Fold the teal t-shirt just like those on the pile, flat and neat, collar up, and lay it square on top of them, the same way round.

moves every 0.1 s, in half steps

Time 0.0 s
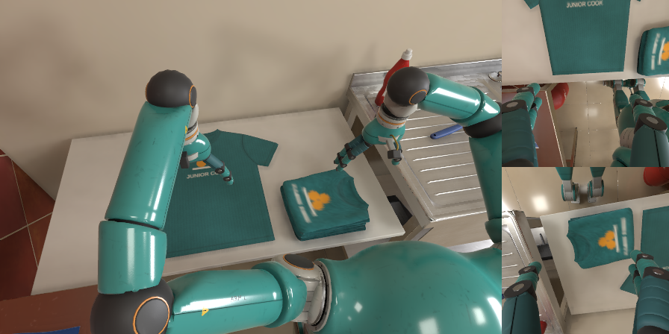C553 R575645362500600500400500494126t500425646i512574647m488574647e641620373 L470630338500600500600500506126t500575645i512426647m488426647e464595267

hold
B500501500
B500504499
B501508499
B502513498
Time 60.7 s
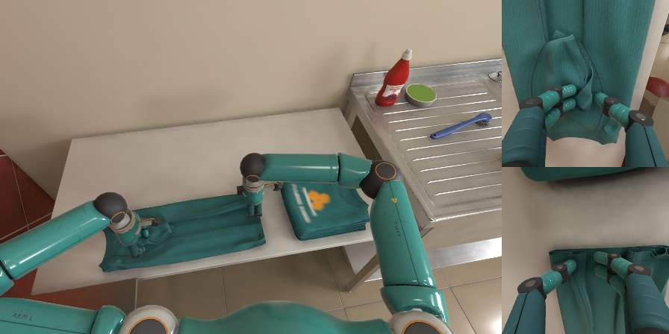C553 R501704363499600507515507401027t500477646i512521646m488521647e574638343 L420703333499600506515506401029t500523645i512478647m488478647e376627272

R503502474482500498500 L502496476486500497500
R505496473488500497500 L502490476486500497500
R504482476 L504478480488500499500
R504464478t500497500i500502500m500502500 L503466486492500499500t500502500i500498500m500498500
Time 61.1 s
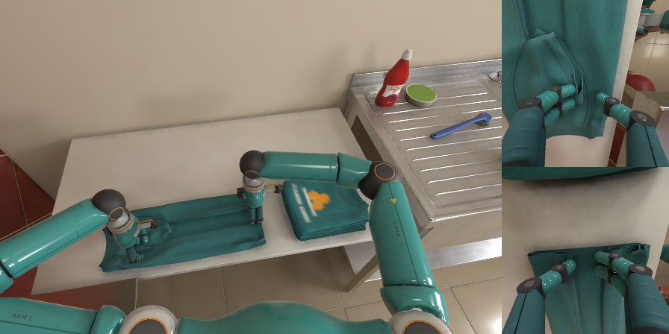C553 R502702357501600496515496401028t500477645i512522647m488522647e574638343 L420700328500600496515496401030t500524645i512477647m488477647e376626272

R504448480502500500500 L501452494
R502436482504500502500t500498500i500502500m500502500 L500438504500500500500t500501500i500499500m500499500
R502426484504500502500 L498428516504500502500
R505422487504500500500e505450489 L496424524506500501500e498498502
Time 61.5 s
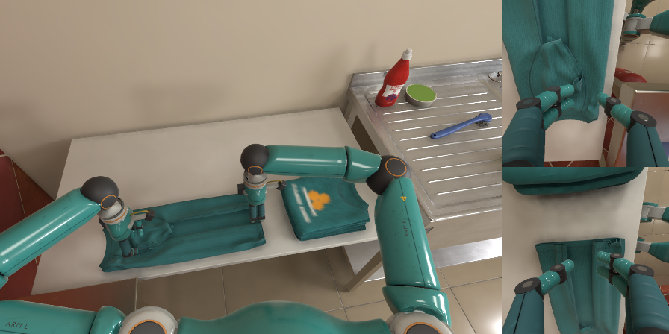C553 R503688353500600499515499401033t500475645i512524647m488524647e577631342 L420687329500600496515496401033t500526645i512476647m488476647e376626270

R503426490e501452490 L499430526506500501500e502500516
R501436492e499462490 L498442524506500501500
R500464496e499478494 L499468514
R500488498e498498500
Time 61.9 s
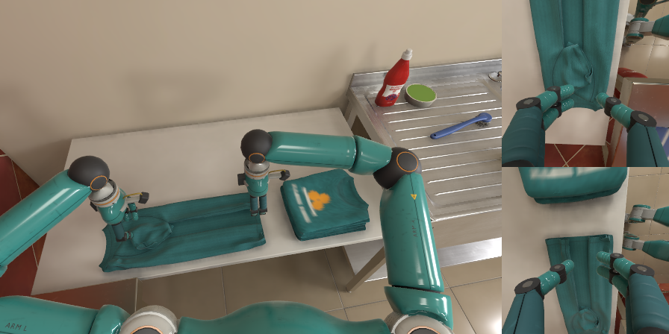C553 R503675351500600500516500401033t500475645i512524647m488524647e577623340 L420674333500600501515501401033t500526645i512476647m488476647e377626273

R500500500500500500500e500500500 L500500502
Re498500500
R500500500 L500500500
hold
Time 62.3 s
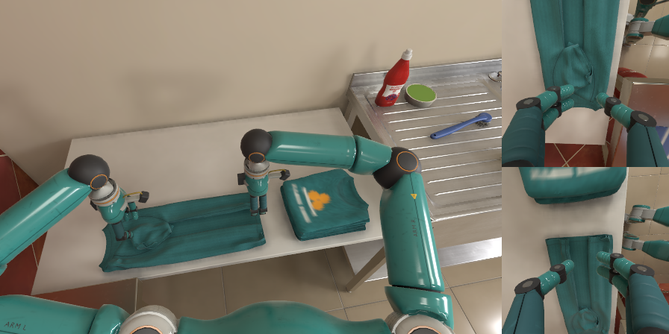C553 R503675351500600500516500401033t500475645i512524647m488524647e577623340 L420674334500600500515500401033t500526645i512476647m488476647e377625273

hold
hold
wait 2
L500514500t500498500i500502500m500502500
L498526502t500494499i500504499m500505499
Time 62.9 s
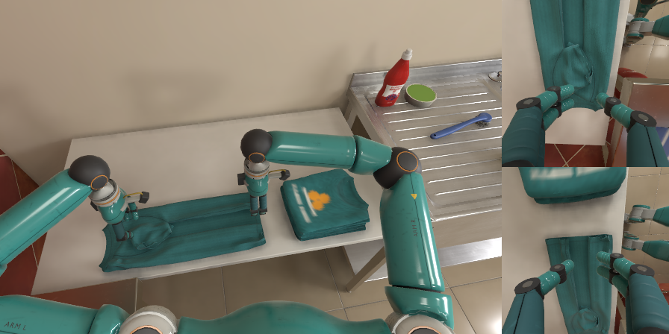C553 R503675351500600500516500401033t500475645i512524647m488524647e577623340 L420676334500600500515500401032t500525645i512476647m488476647e377625273

L496532502t500495500i500505500m500505500
L494536503t500499500i500501500m500502500
L496542502t500495499i500504499m500504499
L498546500t500496500i500504500m500505500
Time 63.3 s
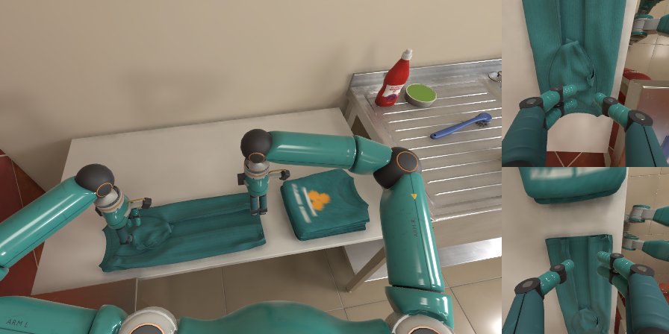C553 R503675351500600500516500401033t500475645i512524647m488524647e577623340 L419684334500600500515500401024t500521645i512480646m488480646e377626273

L498548500
L496548500t500497501i500503501m500504501
L498546500500500500500t500496500i500504500m500504500
L500542500t500496500i500505500m500505500
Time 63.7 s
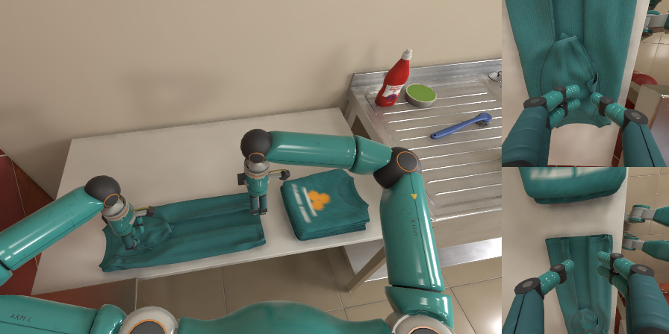C553 R503675351500600500516500401033t500475645i512524647m488524647e577623340 L419695334500600500515500401014t500516645i512484647m488486647e377626273

L500534498t500495500i500505500m500505500
L500530496i500505500m500505500
L499524494t500496500i500505500m500505500
L499520492t500496500i500505500m500505500
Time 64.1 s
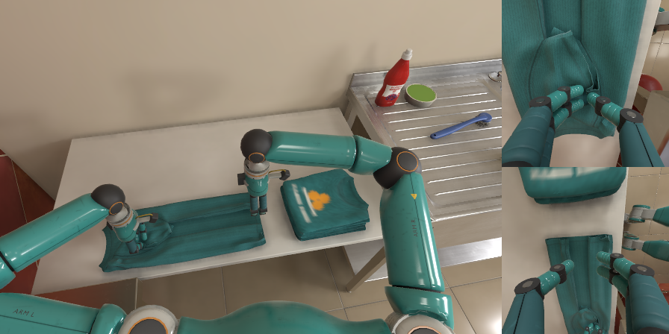C553 R503675351500600500516500401033t500475645i512524647m488524647e577623340 L419701334500600500515500401003t500511645i512490647m488491647e377626274

L501518492t500496500i500505500m500505500
L501516492t500496500i500505500m500505500
L501512492t500496500i500505500m500506500
L501510494t500496500i500505500
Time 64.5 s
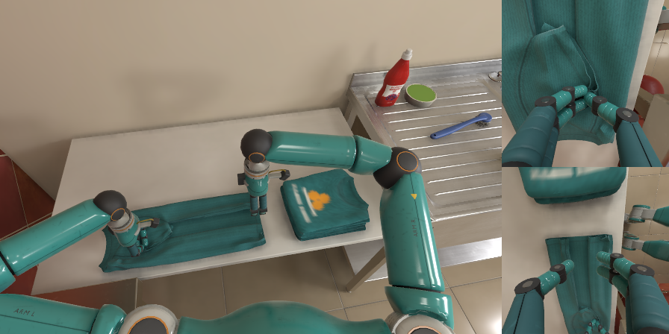C553 R503675351500600500516500401033t500475645i512524647m488524647e577623340 L419705332500600500515500401000t500506645i512495647m488496647e376627273

Lt500495500i500505499
Lt500497498m500504498
Lt500492496i500507497m500508496
Lt500488494i500511495m500512495
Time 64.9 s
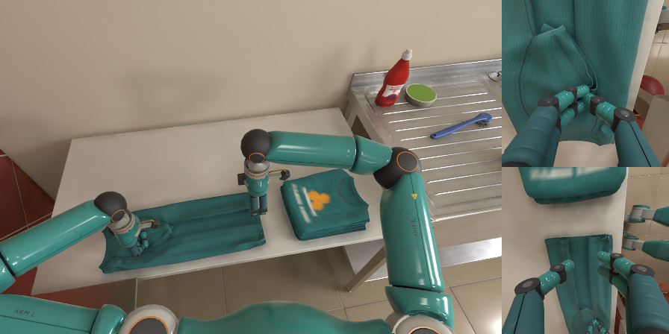C553 R503675351500600500516500401033t500475645i512524647m488524647e577623340 L419705332499600500515501401000t500503645i512498647m488499646e376627273

Lt500488494m500511495
hold
hold
L500478500
L502452502498500498500
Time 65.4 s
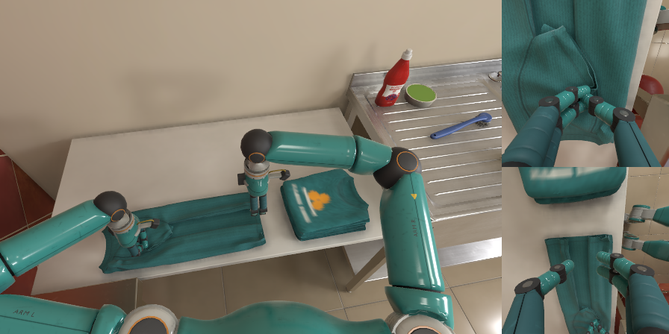C553 R503675351500600500516500401033t500475645i512524647m488524647e577623340 L419703331500600500515500401000t500501644i512499646m488501646e376626273

L502446504498502500500
R500500500500498500500 L504450504498504500500t500490495m500509496
R502498502500494500500 L512454503500512500500t500495497i500505497m500504497
R506498501500492500500 L518456500500518500500t500501500i500499499m500498499
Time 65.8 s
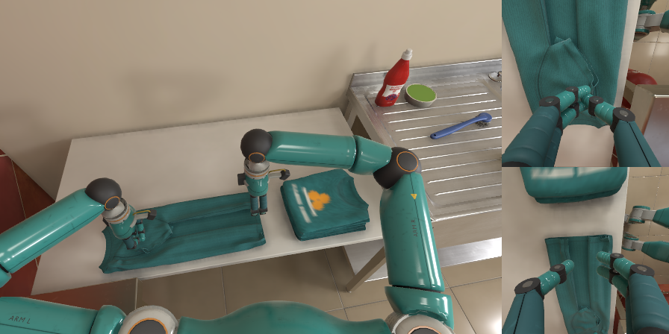C553 R503675351500600500518500402033t500475645i512524647m488524647e577623340 L420692332500600500511500401000t500501644i512499646m488501646e377626272

R514498499500492500500 L528458501500522500500t500510501i500490500m500489500
R518498498500490500500 L536460502500524500500t500506501i500495500m500493500
R522498500500488500500 L545462504498524500500t500511502i500490501m500489501
R526496499500488500500 L551464503498524500500t500506501i500495500m500494501
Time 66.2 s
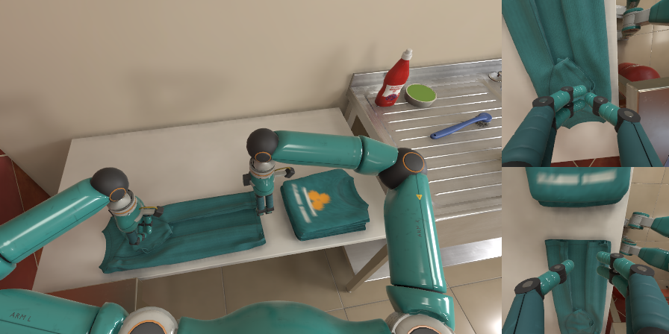C553 R507675351500600500525500403033t500475645i512524647m488524647e581623340 L428683332500600499493499400000t500508645i512492646m488493646e378624278

R528496497500488500500 L555466503500526500500t500507501i500493501m500493501
R530498497500488500500 L554472501500528500500i500496500
R528498495500488500500 L550484501500528498500t500505500i500496500m500495500e518484540
R524498498500490500500 L549492503500530498500i500497500
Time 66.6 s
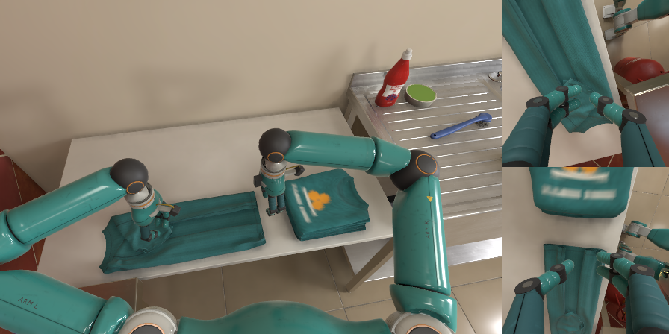C553 R513674351500600500534501406033t500475645i512524647m488524647e587624339 L440677333500600499473499404013t500515646i512486647m488486647e381621288

R524500498500490498500 L548494501500532500500
R524500498500490498500t500499500i500501500m500501500 L550498499500532500500t500502500i500498500m500498500
R522500498500490500500 L552498499500532500500
R522500498498490500500 L554498499500532500500i500498500m500498500
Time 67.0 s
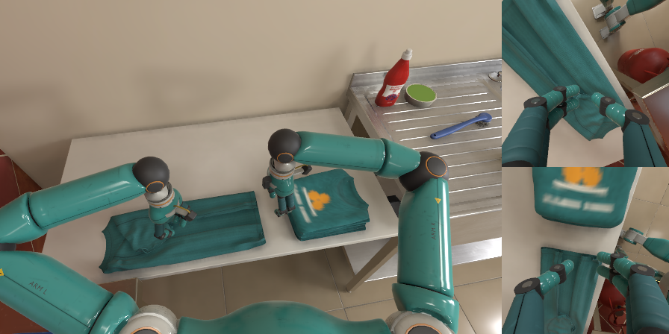C553 R519674350500600501541500409034t500474645i512525647m488525647e592625338 L451676333499600500450499414018t500518645i512483647m488483647e386618297

R524500496498490500500 L556498498500534500500t500501500
R526500497500490500500 L556498498500536498500t500502500i500498500m500498500
R526498497500490500500e525494489 L554498497500536498500m500499500e536482541
R526498495500490500500 L552500495500536500500i500498500m500498500
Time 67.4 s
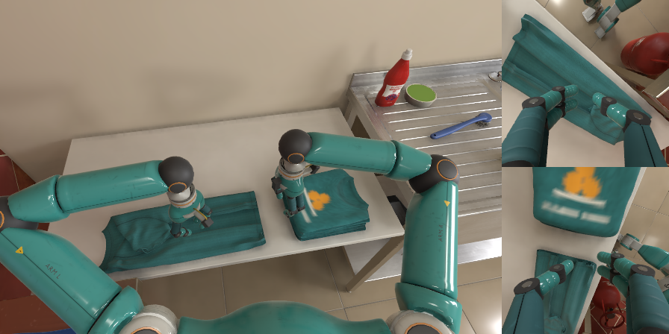C553 R524674349500600500548500412035t500474645i512525647m488525647e597625336 L463676333499600500428499430021t500520645i512482647m488482647e393615308

R526498495500488500500 L553498491500536500500t500501500i500499500m500499500
R524502496500488500500 L557496490500536500500t500501500i500499500m500499500
R524500498500490500500 L557496488500536500500t500501500i500499500m500499500
R524500496500490500500 L557498486500536498500t500502500i500498500m500498500
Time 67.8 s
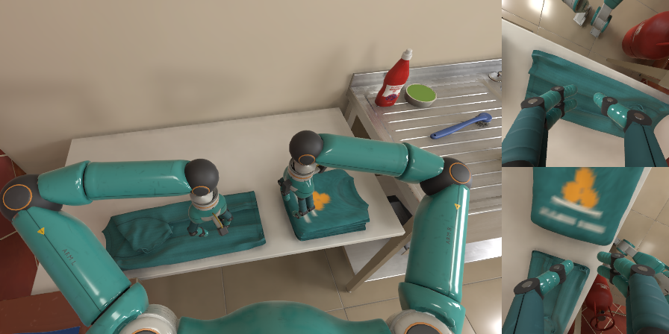C553 R530674349500600500556500417035t500474645i512525647m488525647e602625335 L476675330499600500412499453024t500521646i512480647m488480647e403612318

R524500496500490500500 L557498486500534498500
R524500496500490500500 L555498489500534500500e551486533
R522500496500490500500 L553500489500534500500m500499500
R520500494500488500500 L553500487500534500500t500501500i500499500m500499500
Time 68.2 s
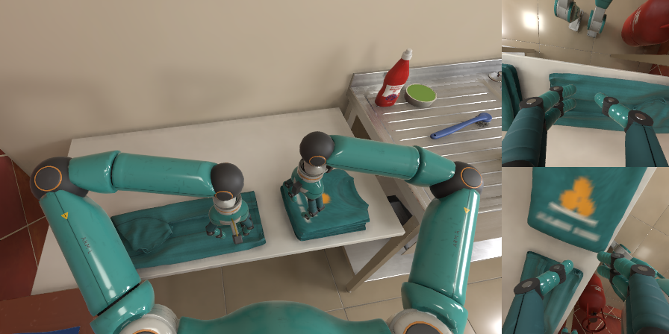C553 R535674348500600500562500422035t500474645i512525647m488525647e607626332 L488675328499600500402499478027t500522646i512479647m488479647e414610325

R520500494500490498500 L551500485500534500500m500499500
R520500496500490498500 L549500485500532500500t500502500i500498500m500499500
R518500496500490500500 L547500485500530498500t500501500m500499500
R518500494500492500500 L547500485500530498500t500501500m500498500
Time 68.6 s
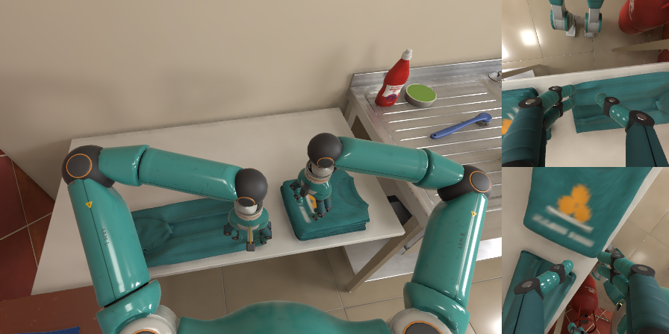C553 R539674347500600500568500427035t500474645i512525647m488525647e611627331 L499675324499600500400499503030t500524646i512477647m488478647e426610331

R515500492500492500500 L545500484500528500500t500501500m500499500e548494515
R516500494500492500500 L543500484500528500500i500499500m500499500e547492511
R514500495500492500500 L541500484500526500500t500501500
R512502495500492500500t500499500i500501500m500501500 L539498484500526500500t500501500i500499500m500499500
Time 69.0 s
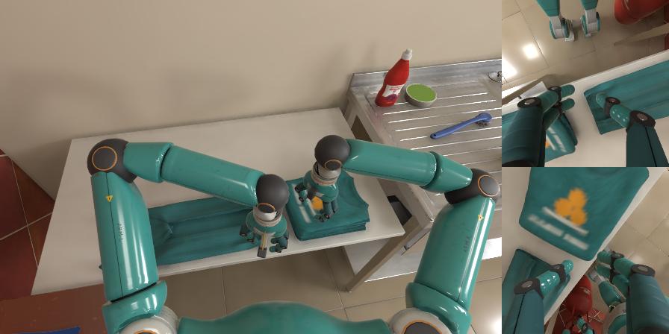C553 R542673345500600501573500431035t500474645i512525647m488525647e614627329 L509675321499600501403499524032t500525646i512476647m488476647e436609334

R512502497498492500500 L537500486500524500500
R512500497498494500500 L535500489500522498500t500501500i500499500m500499500
R512500497500494500500e511496491 L533500489498522498500m500499500
R512500497502494500500e511496491 L533498487500522500500t500501500i500499500m500499500
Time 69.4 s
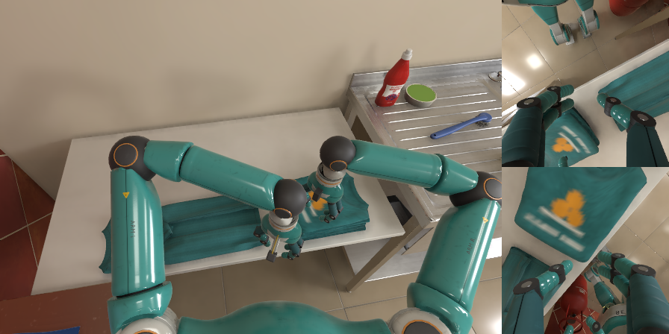C553 R545674344500600500577500436036t500473646i512526647m488526647e617627327 L518674318499600500410499543034t500526646i512475647m488475647e447609337

R512500497500494500500e511496491 L533498485500522500500
R512500497500494500500 L531500487500520500500t500501500i500499500m500499500
R510500497500494500500 L529502487500520500500
R508500495500494500500 L527500487500518500500
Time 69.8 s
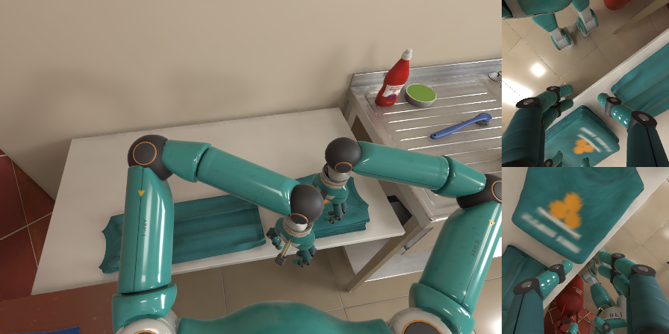C553 R547674344500600500579500439036t500473645i512526647m488526647e619627325 L524674315499600500417499556035t500527646i512474647m488475647e453610337

L517500492500512500500
hold
R500500500
hold
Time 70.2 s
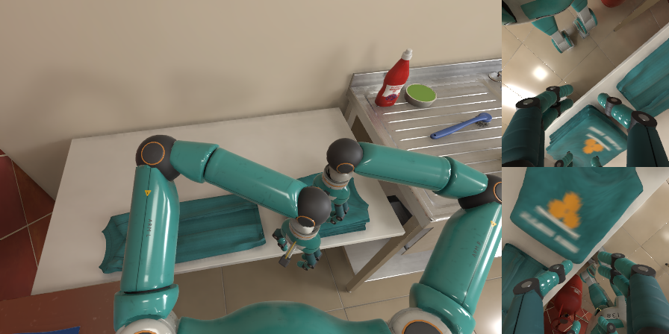C553 R548674343500600500580500440036t500473646i512526647m488526647e619627325 L526674314499600500420499560036t500527646i512474647m488474647e456610338

hold
B501498506
B503493516
B505488527
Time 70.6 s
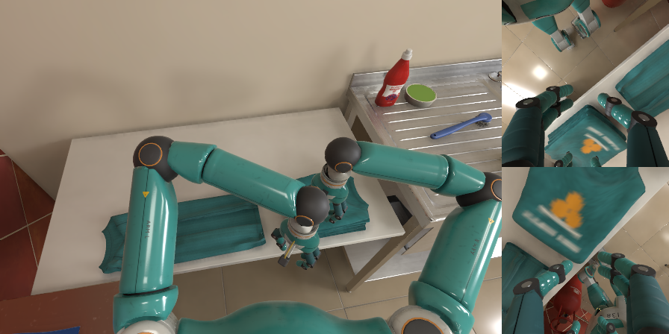C553 R547674344500600500581500442036t500473645i512526647m488526647e619627328 L525674315499600501419499558036t500527646i512474647m488474647e455610337

B507483537
L502500502 B509479547
B511476556
B513473563
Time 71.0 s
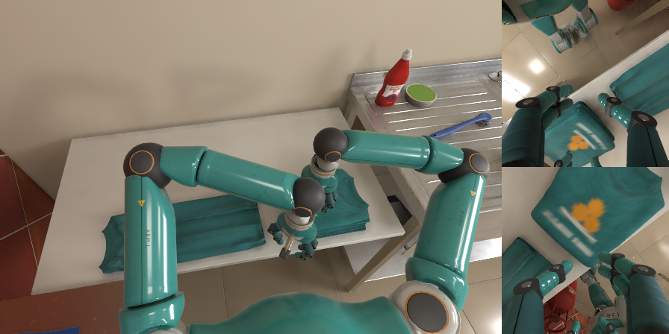C553 R541674352500600500589500454036t500473645i512526647m488526647e614627346 L524674320499600500411499546036t500527646i512474647m488474647e451610332

B514471569
B514469573
B515468576
B515468577
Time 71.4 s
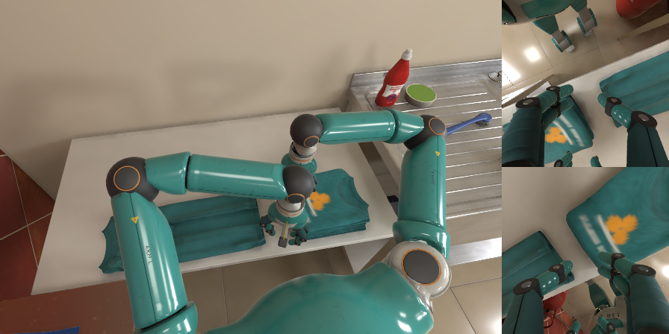C553 R529674362500600500597500475036t500473645i512526647m488526647e602627372 L519674327499600500403499525036t500527646i512474647m488474647e446610323

B515468576
B515468573
B514470569
B513473565
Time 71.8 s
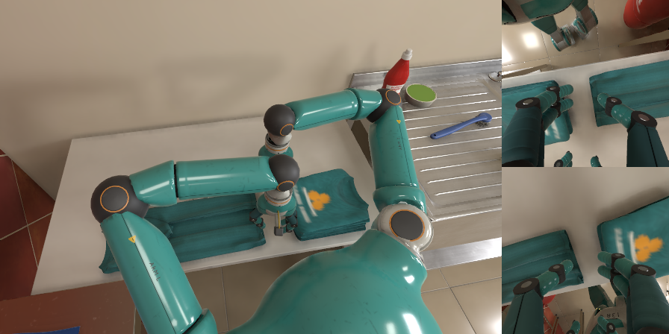C553 R515674370500600500600500497036t500473646i512526647m488526647e583627396 L513674334499600500400499503036t500527646i512474647m488474647e442610312

B511476558
B509479549
B507483539
B506487530
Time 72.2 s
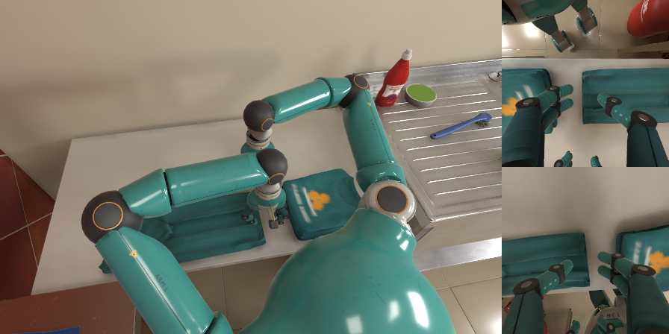C553 R503674373500600500599500514036t500473645i512526647m488526647e565627411 L508674337499600500401499486036t500527646i512474647m488474647e442610304

B504492519
B501496508
hold
hold
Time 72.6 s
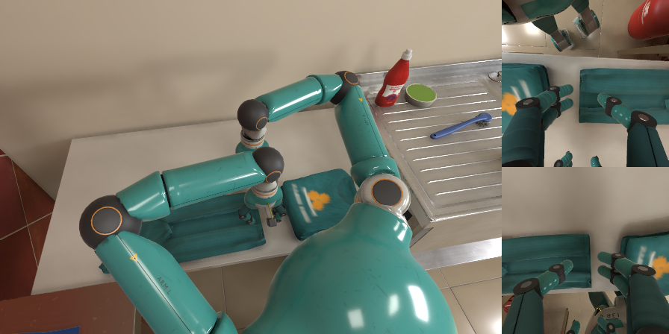C553 R501674374500600500599500516036t500473645i512526647m488526647e564627412 L507674338499600500401499484036t500527646i512474647m488474647e442610303

hold
hold
hold
hold
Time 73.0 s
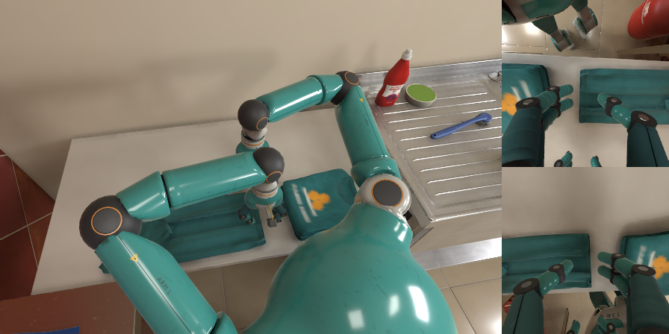C553 R501674374500600500599500516036t500473645i512526647m488526647e564627412 L507674338499600500401499484036t500527646i512474647m488474647e442610303

R498512500 L498512502
R494524501 L496524504
R494534501 L496532504
R496536500 L498534502
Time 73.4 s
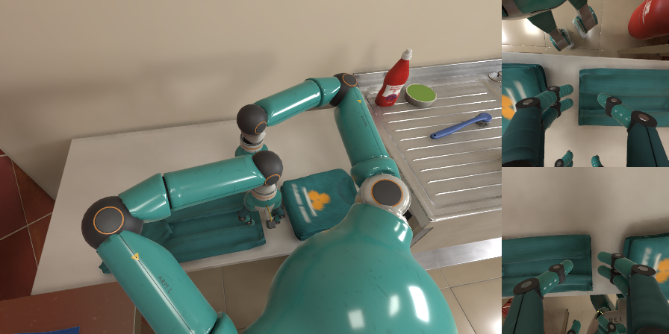C553 R501678374500600500599500516036t500473645i512526647m488526647e563629413 L506679338499600500401499484036t500527646i512474647m488474647e441613304

R496540500500498500500 L498540502
R494546501 L496544504502498498500
R496548502 L496544504
R496548502 L496546502e497520506
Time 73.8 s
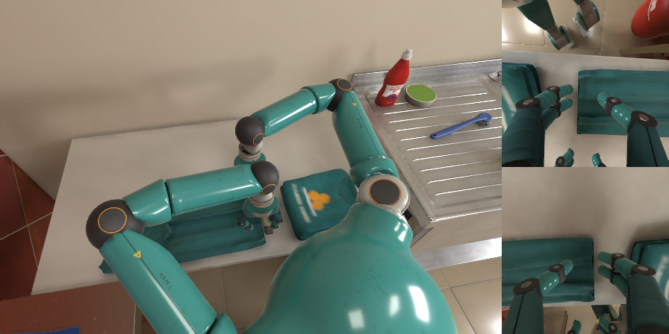C553 R499688374500600500599500517036t500473645i512526647m488526647e562635414 L506688339500600500401500483036t500527646i512474647m488474647e440618306

R498546502e502518504 L498546500
R498544500500498500500e502516504 L498546500
R500540500 L498542500
R500538500 L498538502
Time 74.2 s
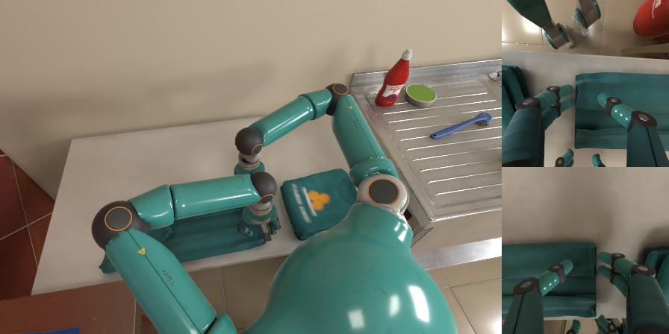C553 R499699374501600500598499518036t500473645i512526647m488526647e562640414 L505699339500600500401500483036t500527646i512474647m488474647e440624308

R500534500 L498534500
R500526500 L500528502
R502516500 L500518500
hold
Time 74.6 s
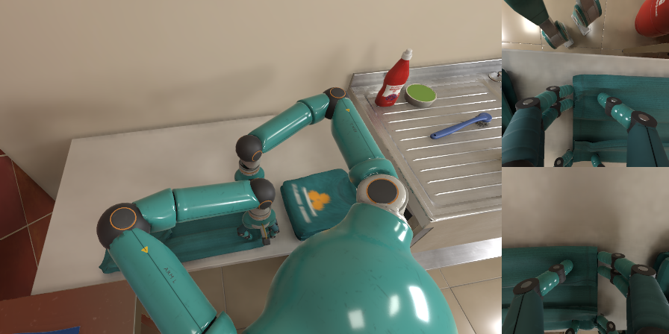C553 R499704374500600500598500518036t500473645i512526647m488526647e562642414 L505704339500600500401500483036t500527646i512474647m488474647e440627309

hold
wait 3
L500498500
hold
hold
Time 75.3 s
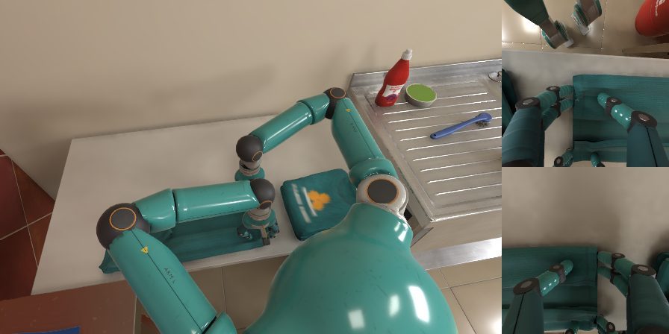C553 R499704374500600500598500518036t500473645i512526647m488526647e562642414 L505704339500600500401500483036t500527646i512474647m488474647e439627309

hold
R500502500
R500504500 L500504500
R500506500 L500506500
R500506500 L500506500
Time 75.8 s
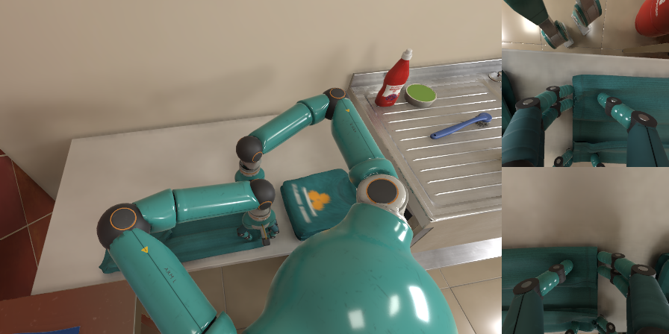C553 R499705374500600500598500518036t500473645i512526647m488526647e562642414 L505705339500600500401500483036t500527646i512474647m488474647e439627309

R500504500 L500504500
R500504500 L500504500
R500506500 L500506500
R500506500
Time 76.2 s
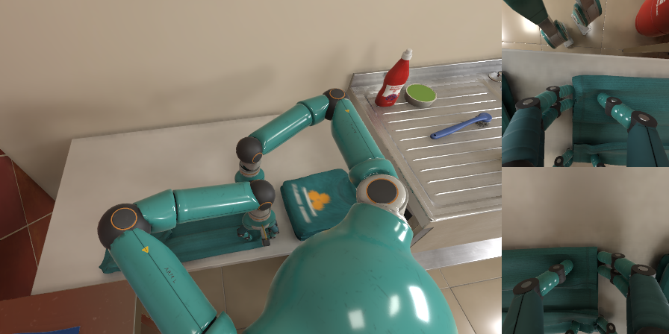C553 R499706374500600500598500518036t500473645i512526647m488526647e562643414 L505706339500600500401500483036t500527645i512474647m488474647e440628309

R500506500 L500506500
hold
Rt500502500i500498500m500498500 L500504500t500497499i500503499m500503499
Rt500507499i500494499m500494499 Lt500492498i500507498m500507498
Rt500512497i500490498m500490498 Lt500488496i500510497m500510497
